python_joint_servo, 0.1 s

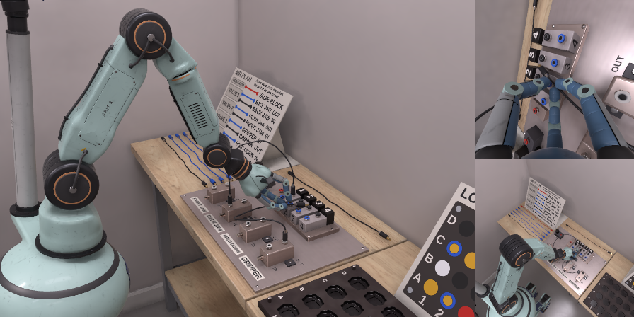R joints 14 20 132 -159 26 -7, 483 -171 65, 63 -34 -70, -61 34 -72, 9, tips 0 -18 146, 9 4 147, -9 4 147. Torso joints 255. Camera -279 -1015 755, 53 73 -44, 81 -59 -2
arm.servo_j([0.238, 0.346, 2.297, -2.774, 0.458, -0.117])
arm.gripper.move(0.009)
arm.move_thumb(0.000, -0.018, 0.146)
arm.move_index(0.009, 0.004, 0.147)
arm.move_middle(-0.009, 0.004, 0.147)
torso.move(0.255)

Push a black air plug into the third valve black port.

arm.servo_j([0.240, 0.336, 2.319, -2.786, 0.470, -0.105])
arm.gripper.move(0.007)
arm.move_index(0.007, 0.004, 0.146)
arm.move_middle(-0.007, 0.004, 0.147)
